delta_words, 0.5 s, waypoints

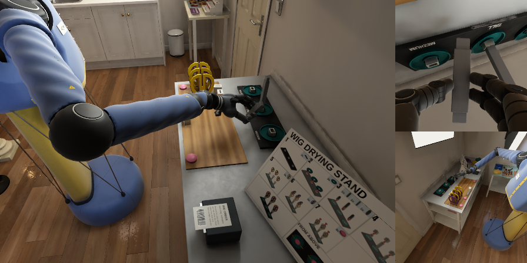R 236 622 816, 85 44 29, -10 -40 91, 24, tips 0 -24 176, 15 22 178, -15 23 177. Base. Camera 1556, -2 68 74, 100 2 0

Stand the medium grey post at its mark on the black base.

R right 73 up 16 near 33 tipnear 20 cw 4 tipright 16 close 15t500522491i500482493m500482494 B500500500
